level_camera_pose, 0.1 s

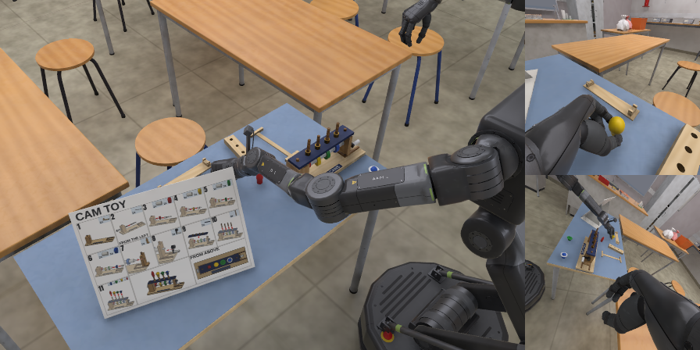R 509 824 1438, 3 100 -8, -94 0 -34, 24, tips 15 27 124, 24 66 126, 6 66 126, -10 40 66, -22 40 60. L -137 1099 1096, -12 79 60, 98 0 19, 6, tips 16 -31 124, 16 -61 126, 7 -44 69, -10 -40 61, -21 -39 55. Base. Camera 1878, 0 72 70, 100 0 0
R627706610503600492406500466024t500500500i500500500m500500500r500500500l500500500 L466775524488579560598500519006t500500500i500500500m500500500r500500500l500500500 B500500500

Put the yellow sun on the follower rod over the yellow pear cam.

Ri499500500 L466774524488579560598500519000t500494499i501506498m500500498r500499498l500499499
